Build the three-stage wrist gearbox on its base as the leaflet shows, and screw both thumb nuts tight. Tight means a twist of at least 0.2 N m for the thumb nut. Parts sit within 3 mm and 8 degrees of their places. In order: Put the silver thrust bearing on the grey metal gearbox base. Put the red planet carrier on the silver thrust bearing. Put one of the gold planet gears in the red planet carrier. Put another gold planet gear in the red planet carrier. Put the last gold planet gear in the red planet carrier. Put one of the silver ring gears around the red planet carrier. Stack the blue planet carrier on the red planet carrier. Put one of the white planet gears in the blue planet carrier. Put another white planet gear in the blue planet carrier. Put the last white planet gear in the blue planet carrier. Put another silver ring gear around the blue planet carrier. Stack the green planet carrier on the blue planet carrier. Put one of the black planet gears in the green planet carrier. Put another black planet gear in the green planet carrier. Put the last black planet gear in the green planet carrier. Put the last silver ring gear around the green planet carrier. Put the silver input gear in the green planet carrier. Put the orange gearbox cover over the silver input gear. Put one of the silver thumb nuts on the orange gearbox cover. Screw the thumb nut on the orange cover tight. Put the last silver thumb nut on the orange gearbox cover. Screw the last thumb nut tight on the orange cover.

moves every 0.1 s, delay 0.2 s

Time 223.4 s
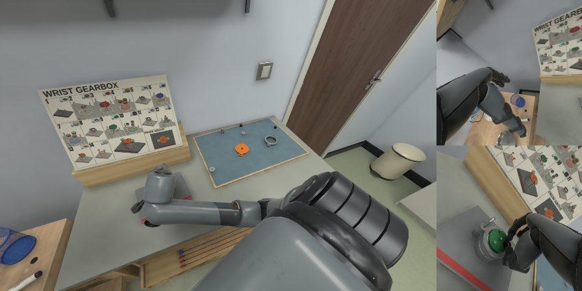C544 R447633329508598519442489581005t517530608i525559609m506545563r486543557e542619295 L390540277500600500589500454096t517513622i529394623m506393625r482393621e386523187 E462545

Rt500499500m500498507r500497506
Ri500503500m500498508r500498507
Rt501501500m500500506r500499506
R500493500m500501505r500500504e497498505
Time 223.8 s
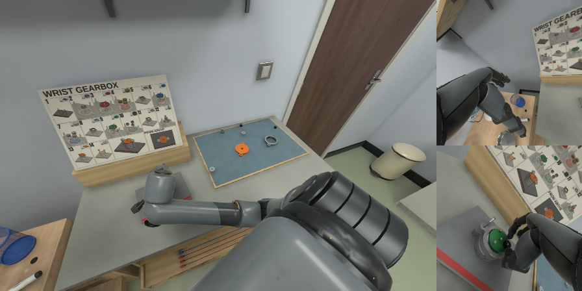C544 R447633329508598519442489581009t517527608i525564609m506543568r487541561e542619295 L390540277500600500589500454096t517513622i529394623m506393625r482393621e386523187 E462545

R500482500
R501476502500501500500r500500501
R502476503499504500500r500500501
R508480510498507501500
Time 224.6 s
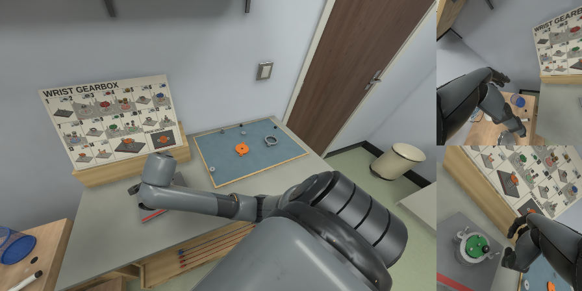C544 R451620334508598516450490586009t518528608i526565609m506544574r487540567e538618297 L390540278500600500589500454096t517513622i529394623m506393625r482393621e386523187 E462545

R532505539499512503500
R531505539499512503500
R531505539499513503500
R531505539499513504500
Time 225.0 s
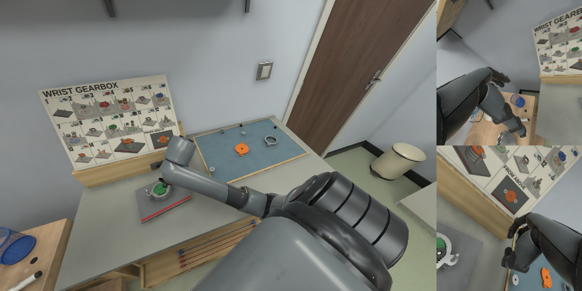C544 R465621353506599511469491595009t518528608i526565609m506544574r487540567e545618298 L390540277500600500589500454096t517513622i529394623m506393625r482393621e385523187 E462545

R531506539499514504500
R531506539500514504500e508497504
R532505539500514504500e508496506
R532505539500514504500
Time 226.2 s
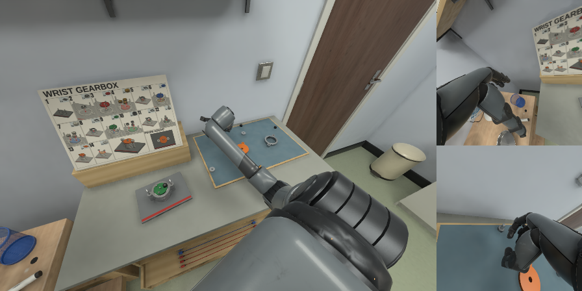C544 R506628405492599509532494595009t518528608i526565609m506544574r487540567e550613305 L390540277500600500589500454096t517513622i529394623m506393625r482393621e386523187 E462545

R531505539502513503500
R531505539502513503500
R531506538503512503500
R530507536503512503500
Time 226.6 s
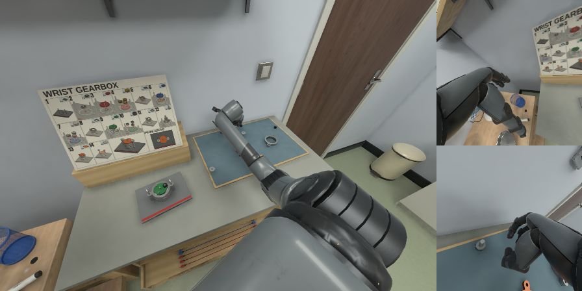C544 R519631423488598513551495586009t518528608i526565609m506544574r487540567e549609313 L390540277500600500589500454096t517513622i529394623m506393625r482393621e386523187 E462545

R527508533503511503500
R521508527503511502500
R514510518503510502500
R507507509502507501500
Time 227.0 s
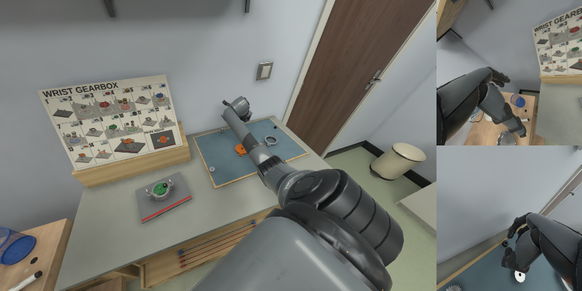C544 R531633437485597517564496577009t518528608i526565609m506544574r487540567e545601322 L390540277500600500589500454096t517513622i529394623m506393625r482393621e385523187 E462545

R502503503
R500500500501501500500
hold
Rt500499500
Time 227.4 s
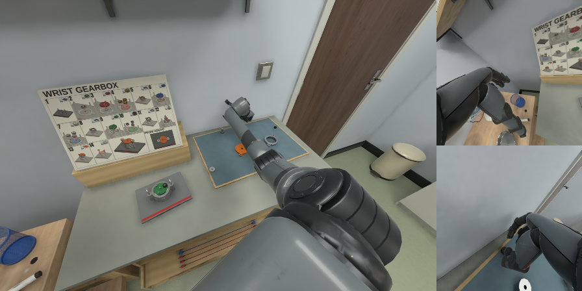C544 R535636442485597521572496569009t518528608i526565609m506544574r487540567e542598325 L390540277500600500589500454096t517513622i529394623m506393625r482393621e386523187 E462545

R499506501t500498500i500501500
R499515501
R500519500
R500518500
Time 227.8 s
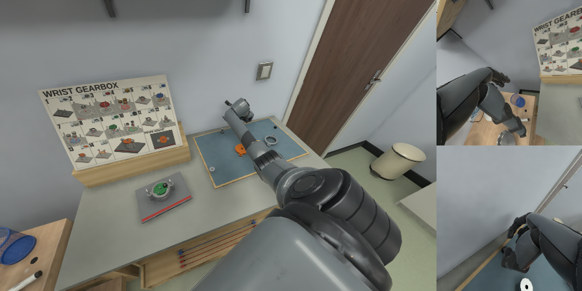C544 R535638442485596522572496569011t517527607i526565609m506544574r487540567e542598325 L390540277500600500589500454096t517513622i529394623m506393625r482393621e386523187 E462545

R500512499
R500505499
hold
hold
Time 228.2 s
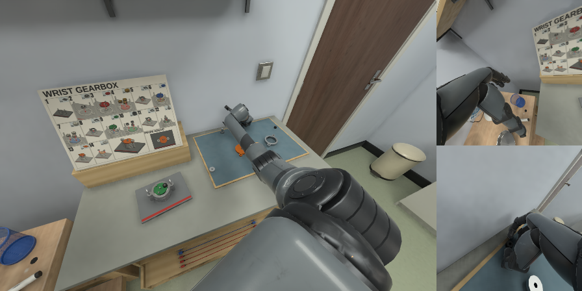C545 R535645442485597522572495569012t517526608i526566609m506544574r487540567e541598325 L390540277500600500589500454096t517513622i529394623m506393625r482393621e386523187 E462545

Ri500499500
Rt500505500i500495500
hold
Ri500495500
Ri500495500
Rt500501500i500495500
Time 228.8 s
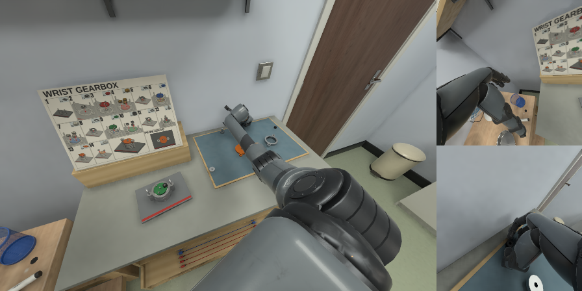C544 R535645442485597522572495569007t517529608i525562609m506544574r487540567e541598325 L390540277500600500589500454096t517513622i529394623m506393625r482393621e386523187 E462545

Rt500499500i500499500
Rt500501499i500498498r500500499
Rt501505497i500495496m500500497r500500497
Rt501507496i499493495
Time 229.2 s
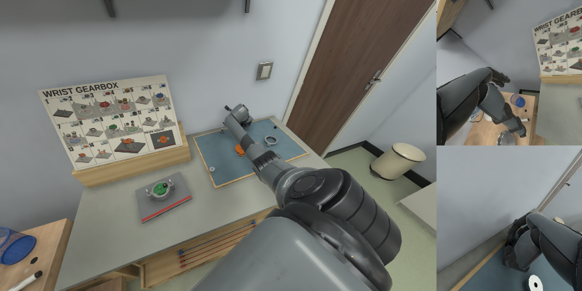C544 R535645442485596522572495569004t517531608i525558610m506544574r487540567e541598325 L390540277500600500589500454096t517513622i529394623m506393625r482393621e386523187 E462545

Rm500500497r500500497
Rt501508497i499492496m500500497r500500497
R500495500500499500500t501505499i499494499m500500497r500500497
R500487499500498500500t501503499i499496499m500500497r500500497
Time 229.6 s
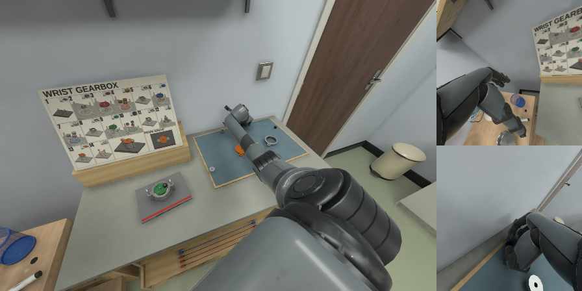C544 R535645442485597522572495569002t517531606i525557608m506544571r487540563e541598325 L390540277500600500589500454096t517513622i529394623m506393625r482393621e386523187 E462545

R496482494500495500500m500500497r500500497
R489480485500490500500t502504499m500500497
R481482475500488500500m500500497r500501497e517518480
R474485467500487500500t502505498i500495497m500500497
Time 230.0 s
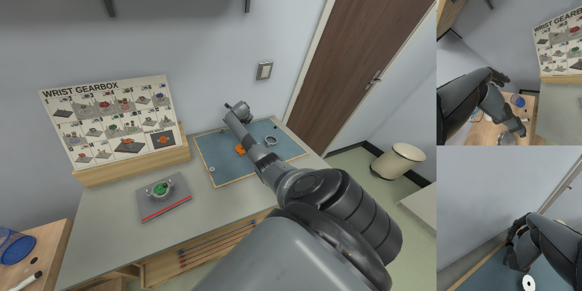C545 R533639440484596521568495573002t517531607i525557609m506544568r487540560e543600323 L390540277500600500589500454096t517513622i529394623m506393625r482393621e386523186 E462545

R470490462499486500500t501506498m500501498
R470493460499486500500t501507497i499493496m500501498r500501499
R469494460499485500500t501508497
R469494461499485500500t502509496i499492495r500501499
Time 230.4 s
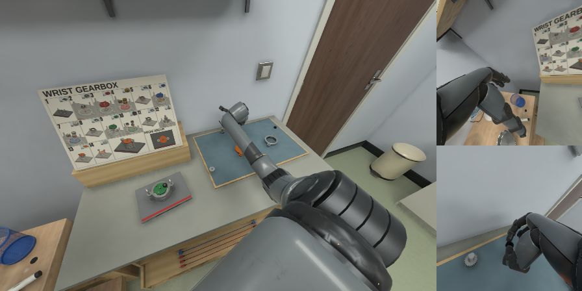C544 R522633425481596518552495585002t517531607i525557609m506544564r487541557e549608314 L390539277500600500589500454096t517513622i529394623m506393625r482393621e385523187 E462545

R469494461499485500500i499491495e509510479
R469495461499484500500t503511496i499490494e510508481
R469495461499483501500e508507482
R469495461499483501500e506506483
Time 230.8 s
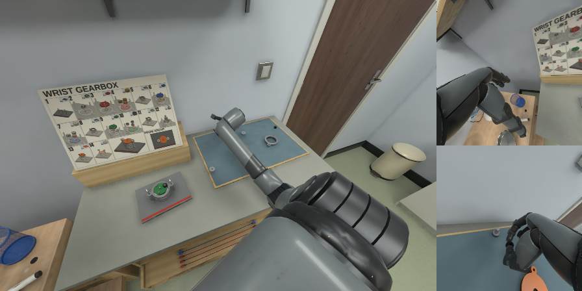C544 R510631410478597513534495594002t516532607i525557609m506545563r486542556e553614303 L390540277500600500589500454096t517513622i529394623m506393625r482393621e386523187 E462545

R468494461499484500500e506505485
R468494461499484500500
R469495461499483500500
R469495461499483500500
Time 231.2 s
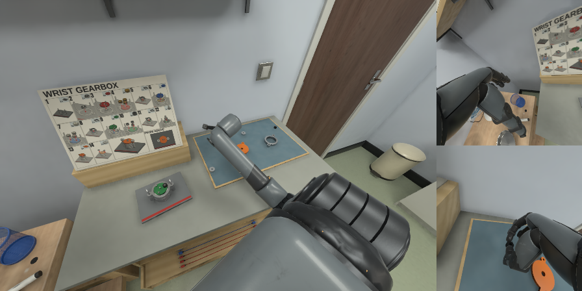C544 R495628390476597507507495600002t516532607i525557609m506545563r486542556e556617296 L390540278500600500589500454096t517513622i529394623m506393625r482393621e386523187 E462545

R469494461499483500500
R469494461500483501500
R469495461500483501500
R469494461499483500500
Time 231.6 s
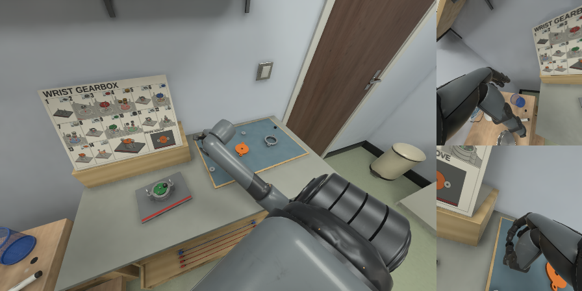C544 R481626372475597500481495598002t516532607i525557609m506545563r486542556e558618291 L390540277500600500589500454096t517513622i529394623m506393625r482393621e386523187 E462545

R469493461499484500500t503509496i499490494e498500502
R469494462499484500500t503508497i499491495
R469494462499484500500t503509496
R469494461500485500500
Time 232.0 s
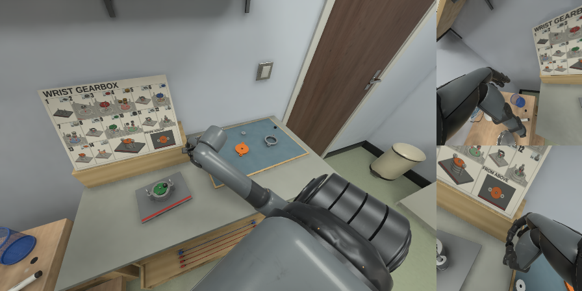C544 R468623355476597494458495591002t516532607i525557609m506545563r486542556e557619290 L390540277500600500589500454096t517513622i529394623m506393625r482393621e386523187 E462545

R469494461500485501500i499490494
R469494461499485501500t503510496i499489494
R470496462499486500500
R471499464500487500500
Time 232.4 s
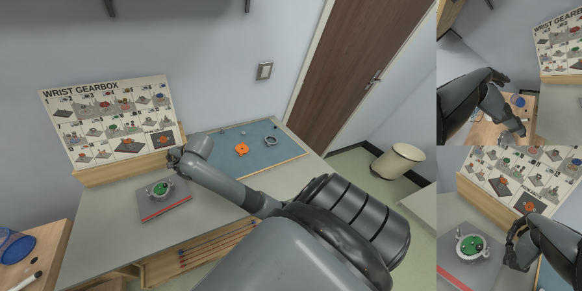C544 R455621337478597488438495578002t517532607i525557609m506545563r486542556e554619291 L390540277500600500589500454096t517513622i529394623m506393625r482393621e386523187 E462545

R476505470500487500500
R483511478499487500500t503509496i499491494
R490516488499491500500t503510496i499490494
R496518496499495501500t503509496i499491494
